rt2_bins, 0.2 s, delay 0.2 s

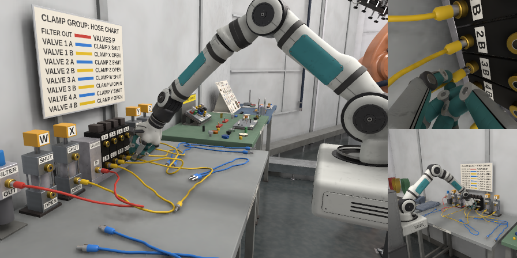R 782 -43 63, 56 8 -83, 39 -90 18, 15, tips 0 -14 149, -20 7 93, 16 21 146, -5 2 148, 12 4 124. Base. Camera 159 806 393, 40 -89 -22, -91 -42 1

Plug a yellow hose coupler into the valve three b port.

0 130 128 128 128 128 128 255 128 128 128 128 128 128 128 128 128 128 128 128 128 128 128 128 128 128
